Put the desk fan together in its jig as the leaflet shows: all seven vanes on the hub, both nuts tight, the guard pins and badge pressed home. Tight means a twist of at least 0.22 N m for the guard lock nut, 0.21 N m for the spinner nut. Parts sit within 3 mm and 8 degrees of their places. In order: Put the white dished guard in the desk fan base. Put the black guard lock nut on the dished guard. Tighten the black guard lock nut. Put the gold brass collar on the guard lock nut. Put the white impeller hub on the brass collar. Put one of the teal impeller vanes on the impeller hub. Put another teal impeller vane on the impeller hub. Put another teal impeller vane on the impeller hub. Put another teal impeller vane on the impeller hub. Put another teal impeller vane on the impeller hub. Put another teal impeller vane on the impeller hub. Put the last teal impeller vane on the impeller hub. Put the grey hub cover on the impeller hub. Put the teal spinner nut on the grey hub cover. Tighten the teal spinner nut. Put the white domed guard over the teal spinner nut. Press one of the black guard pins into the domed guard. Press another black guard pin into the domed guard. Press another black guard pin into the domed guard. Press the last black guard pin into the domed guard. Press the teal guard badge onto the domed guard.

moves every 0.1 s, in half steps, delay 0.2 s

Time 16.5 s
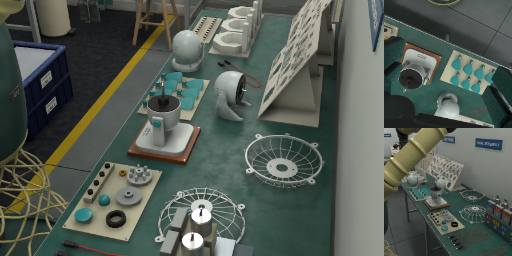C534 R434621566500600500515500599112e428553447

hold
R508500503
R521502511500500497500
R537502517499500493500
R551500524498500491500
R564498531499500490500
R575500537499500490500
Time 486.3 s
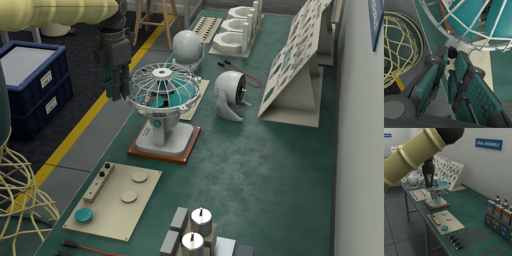C534 R451655518500600500569500427013e402562414

hold
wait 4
R500502500
hold
R499502501e503506494
R499502501
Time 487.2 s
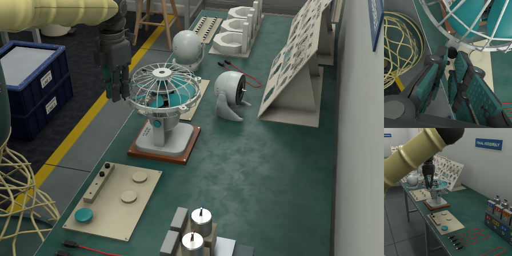C534 R451656518500600500569500427013e402562414

R499504501
R500504503
R501504501
R501506501
R500506500
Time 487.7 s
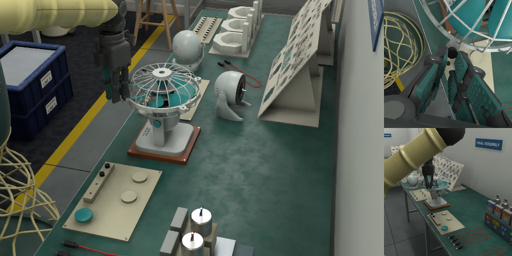C534 R451657518500600500569500427013e403563414

R501506499
R501506499
R503506500
R501506501
R501508501
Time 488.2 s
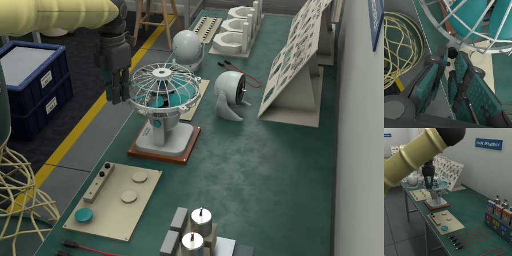C534 R451658518500600500569500428013e403564414

R500500500
hold
hold
hold
hold
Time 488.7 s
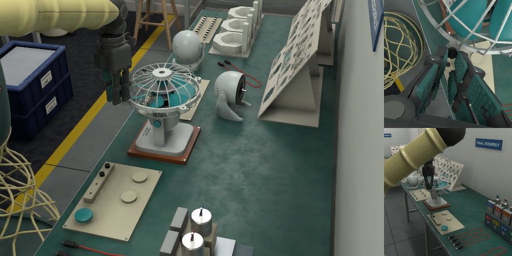C534 R451658518500600500569500428013e403564414

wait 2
R500500500
R500502500
R500504500
hold
R500506500500500500500
R500508500
R500510500
hold
R500510500
R500510500
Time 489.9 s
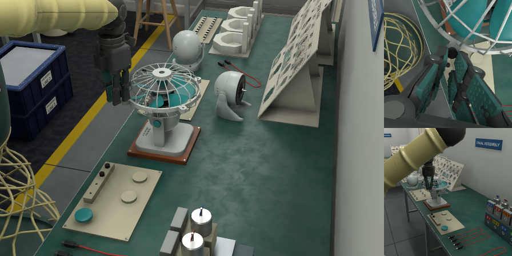C534 R451659518501600501569500428013e403564414

hold
R500510500
hold
R500510500
hold
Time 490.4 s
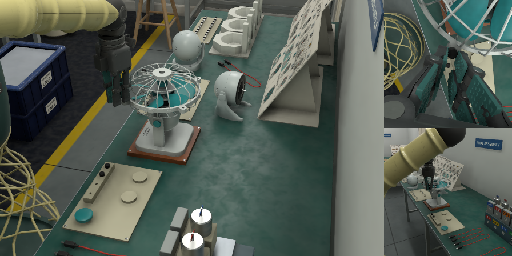C534 R451660518501600501569500428013e404564414

R500512500
R500514500
R500516500
hold
R500516500
hold
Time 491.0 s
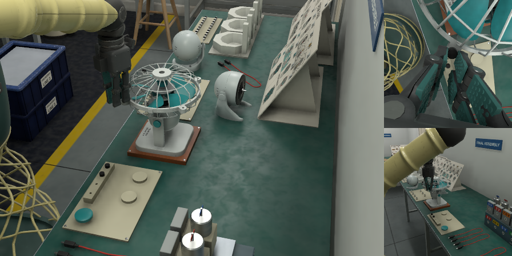C534 R451660518501600501569500428013e404564414

hold
R501514499
R501512499
R501510499
R501508499
R500506500
R500504500
R500502500
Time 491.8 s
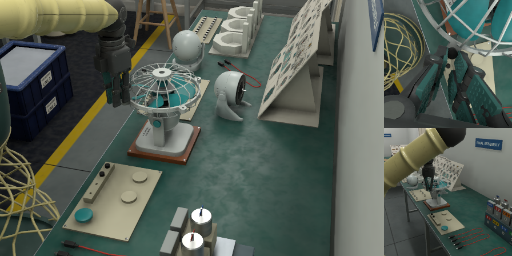C534 R451660518501600501569500428013e404564414

hold
R500500500
hold
hold
hold
R500500497
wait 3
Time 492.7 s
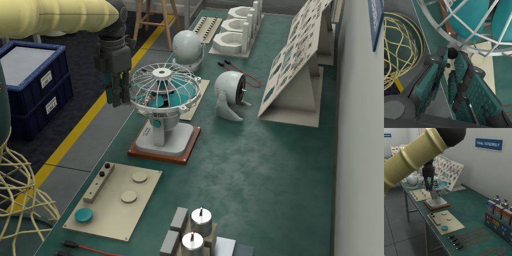C534 R451660518500600501569500428013e404564414

R500498500
hold
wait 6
R501498499500500500514
R501500499500500500510
hold
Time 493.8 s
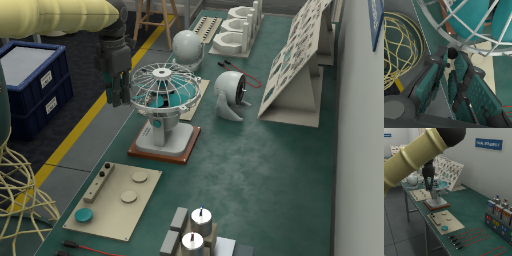C534 R451660518500600500569500428013e404564414

hold
hold
hold
hold
R499486499
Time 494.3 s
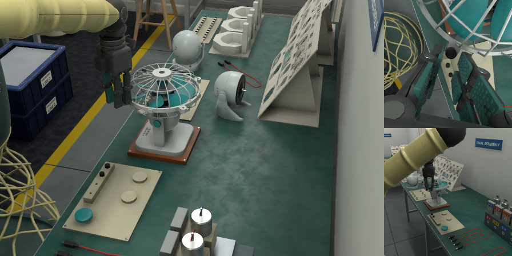C534 R451660518500600500569500428023e404564414

R497472497
R497458497
R496452496500498500500
R495458491500488500500
R494470484500478500500
R494488476500470500500
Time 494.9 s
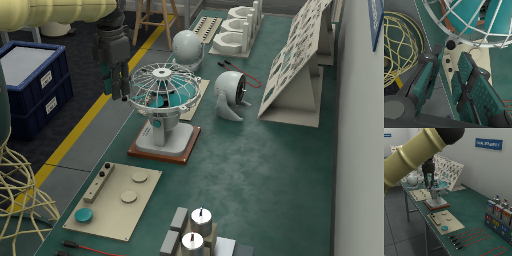C534 R450652517500600500569500428023e400562412

R491502473499466501500
R491506473500464500500
R490506474500462500500
R489506473500462500500
R489506473499464499500
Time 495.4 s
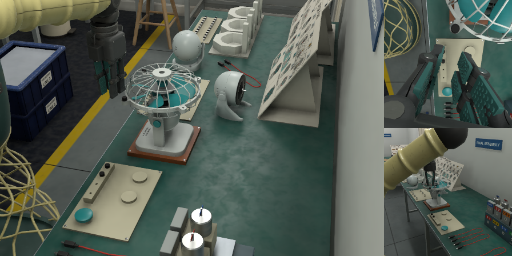C534 R448649510500600501589500454023e396567403

R490506471497464500500
R489506473499464501500
R490504474500464500500
R493504474500464500500
R493506474499464501500
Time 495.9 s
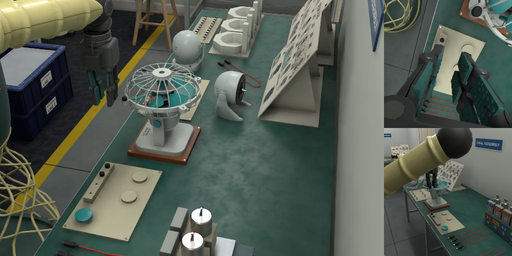C534 R445650503500600500599500484023e392572396

R493508474499464501500
R494514478500464500500e494532476
R495522486500464500500
R499530490500464500500
R500534494500462500500
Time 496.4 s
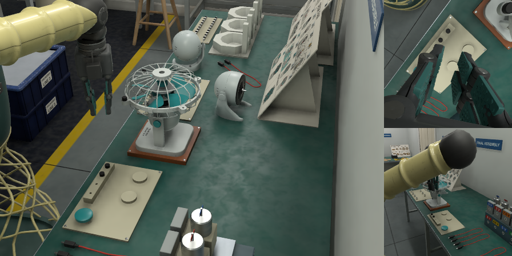C534 R443653495500600500597500522023e389581388

R499536496500462500500
R499536496500464500500
R500536494500464500500
R502534496499464499500
R502534496500464500500
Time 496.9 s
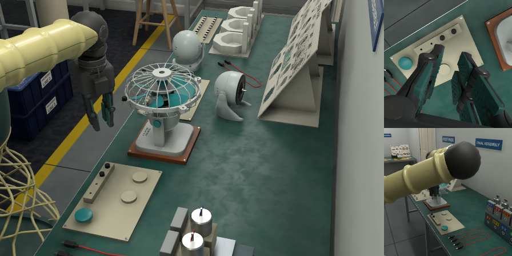C534 R443663494500600500583500555023e391588386

R502532496500464500500
R500534497500464500500
R499534499499464499500
R500534497500464500500e509528495
R502538496500464500500e507532493
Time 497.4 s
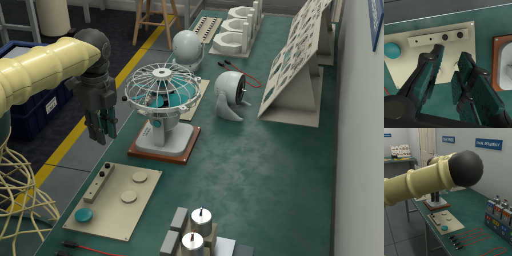C534 R443672492500600500559500581023e393594385

R502552496500468500500e510532496
R499566499500474500500e514534498
R500568500500482500500e516534499
R500562500499486499500e514530501
R500548500500490500500
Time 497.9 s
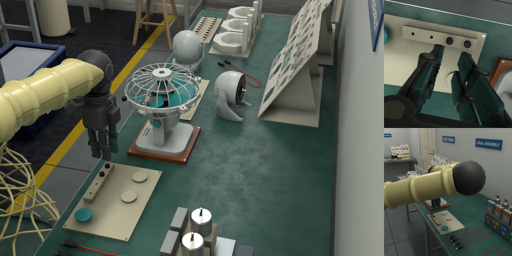C534 R443687491500600500533500594023e397603384

R500530500500494500500
R500516500
R500504500501498499500
hold
hold
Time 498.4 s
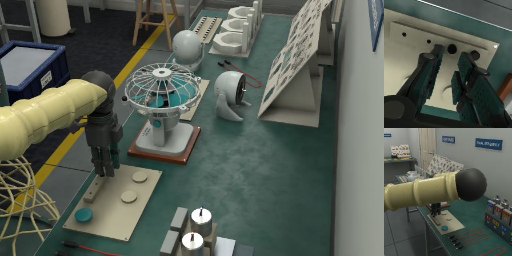C534 R443696491500600500527500596023e399607384

hold
R499504501
R499508501
R500510503
R498510504
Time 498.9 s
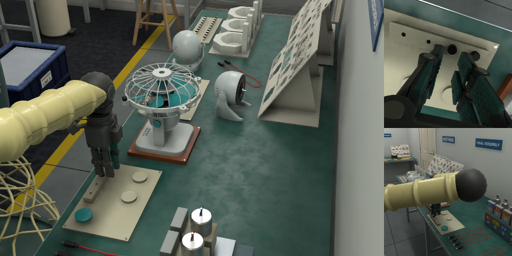C534 R443697491500600501526499597023e398607384

R497512503
R499514501
R499512501
R499510501
hold
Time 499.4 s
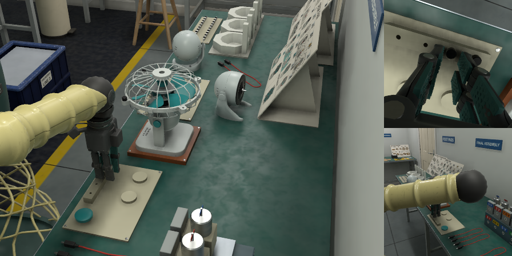C534 R443700492500600501526499597023e400609384

hold
hold
R500500500500500500494
R501498499500500500487
hold
hold
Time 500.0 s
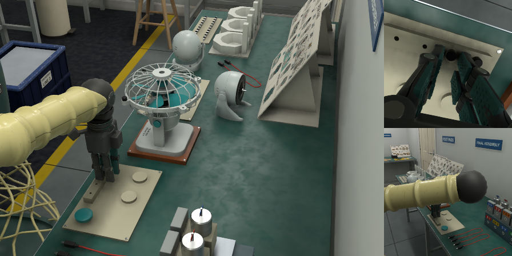C534 R443701491500600501526499597013e400609384

R500500500499500499493
R500500500499500499493
R500500500500500500493
hold
hold
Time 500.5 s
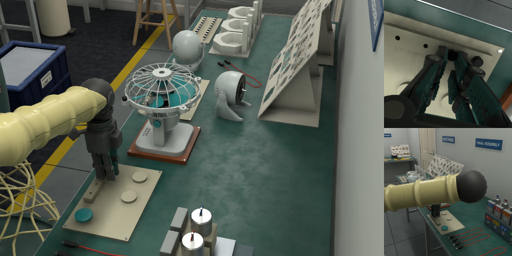C534 R443701491501600500526500597013e400609384

hold
R501498501
R501496501
R501492501
R500490500
R500490500
R500488500
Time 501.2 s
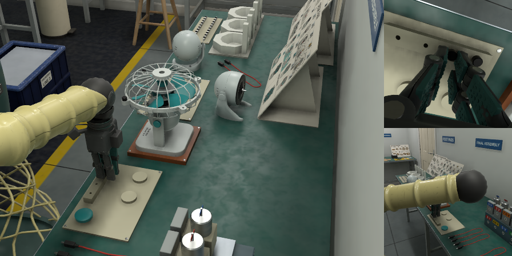C534 R443700491500600500526500597013e399608384

R500488500
R500488500
R500488500
R500488500
R501488501
